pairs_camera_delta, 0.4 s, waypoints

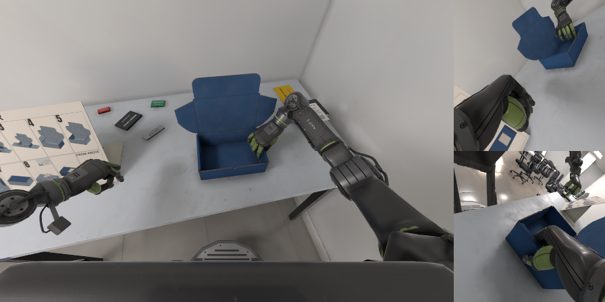R 141 7 703, -8 61 79, -85 37 -37, 5, tips 15 39 125, 23 63 127, 3 55 125, -12 55 122, -41 67 108. L -336 90 548, 18 29 94, -49 85 -18, 0, tips 21 -44 80, 17 -48 124, 6 -44 75, -10 -40 67, -22 -39 60. Base. Head 0 55. Camera 1419, 0 -57 -82

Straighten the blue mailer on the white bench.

R: position x=+0 y=+1 z=+1 grip=+18 thumb thumb_x=+8 thumb_y=-13 thumb_z=+1 index index_x=-1 index_y=+8 index_z=+1 middle middle_x=+0 middle_y=+4 middle_z=+0 ring ring_x=+0 ring_y=+4 ring_z=+0 little little_x=+3 little_y=+3 little_z=+1 | L: position x=+0 y=+0 z=+0 rotation rx=+0.1 ry=+0.1 rz=-0.4 thumb thumb_x=+1 thumb_y=+0 thumb_z=+0 index index_x=+0 index_y=+0 index_z=+0 middle middle_x=+0 middle_y=+0 middle_z=+0 ring ring_x=+0 ring_y=+0 ring_z=+0 little little_x=+0 little_y=+1 little_z=+0 | base forward=-1 left=-1 turn_left=+0.0
